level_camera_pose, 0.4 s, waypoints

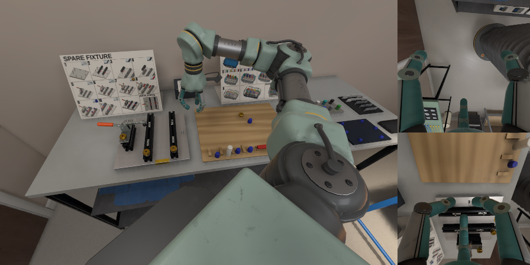R -17 394 490, 0 100 0, -38 0 -93, 37, tips 0 -27 146, 23 13 147, -23 14 146. L -436 228 -96, 0 100 0, 73 0 68, 142, tips 0 82 147, 71 -41 147, -71 -41 147. Base. Head -43 49. Camera 552, 0 75 66, 100 0 0
R496598372500600500462500407037t500500500i500500500m500500500 L391557226500600500573500568142t500500500i500500500m500500500 B500500500 E500500

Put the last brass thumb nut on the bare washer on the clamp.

R532607388500600500510500400037i500501500
